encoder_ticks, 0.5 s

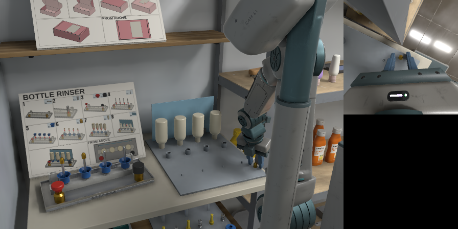R joints -6 2 -22 138 -29 29 68, 390 -147 25, 17 -30 -94, -87 -50 0, 30. Torso joints 329. Base. Camera -457 497 633, 87 -33 -38, -35 -94 0
1980,2066,1801,3622,1719,2374,2827,30,329,0,0,2048

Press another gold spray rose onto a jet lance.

1980,2069,1801,3624,1716,2368,2830,0,329,0,0,2048
